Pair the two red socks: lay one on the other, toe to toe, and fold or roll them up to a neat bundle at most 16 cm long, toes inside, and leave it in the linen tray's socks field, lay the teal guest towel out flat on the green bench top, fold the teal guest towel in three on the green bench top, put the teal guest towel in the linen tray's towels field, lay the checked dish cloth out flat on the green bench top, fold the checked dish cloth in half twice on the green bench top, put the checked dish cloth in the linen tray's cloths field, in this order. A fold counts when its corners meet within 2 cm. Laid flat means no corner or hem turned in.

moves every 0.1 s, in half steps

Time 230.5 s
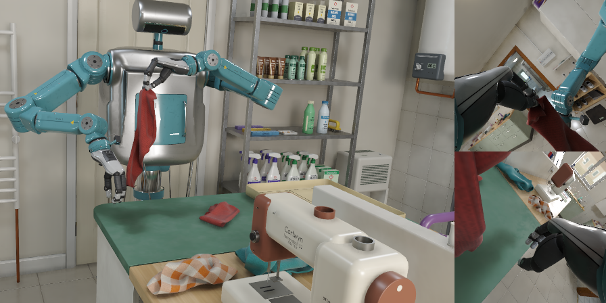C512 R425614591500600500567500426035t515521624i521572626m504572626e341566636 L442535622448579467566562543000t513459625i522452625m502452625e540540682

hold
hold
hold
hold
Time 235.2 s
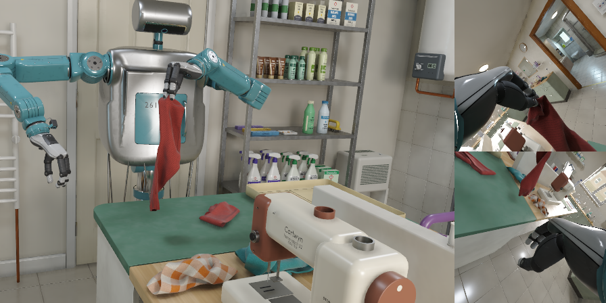C512 R384604585500600500582500443035t515522624i521572626m504572626e318533648 L464536577479579442527561574000t514459625i522451625m502452624e528539673

R492498503500498500500 L514512422498480499500
R492498503 L514512427498480499500
R495498502502498501500 L515512432499478502500e448480475
R496498500502496501500 L514512440499478502500e452470479
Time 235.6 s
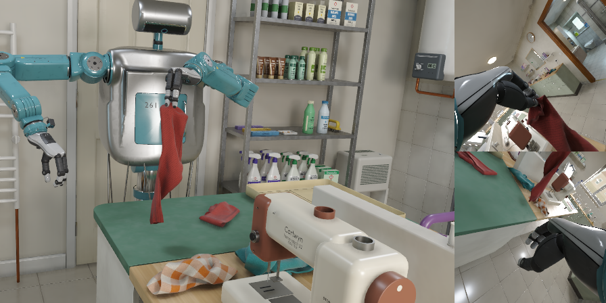C512 R383604586500600500583500444035t515522624i521572626m504572626e317531648 L468539561488579440515561578000t513459625i522451625m502452624e516536667

R497498501 L510514447498480499500e453470482
R496500503 L508514457498480499500e452474485
R498500504500498500500 L505514471498478499500
L501514485500480500500e468488493
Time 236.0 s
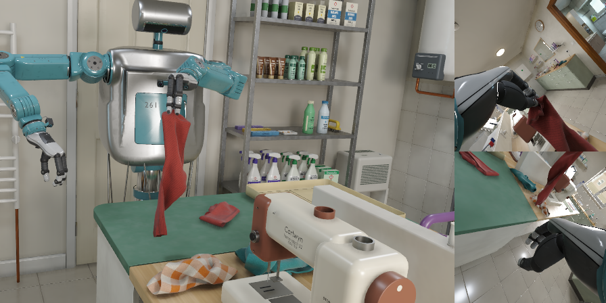C512 R382603586500600500584500445035t515522624i521572626m504572626e317531649 L470542551497579439504562579000t513459625i522451625m502452624e506531664

R500502500500498500500 L499522497503488499500
L501524507504496500500e505494498
L502532519508498502500
L503536526509500500500
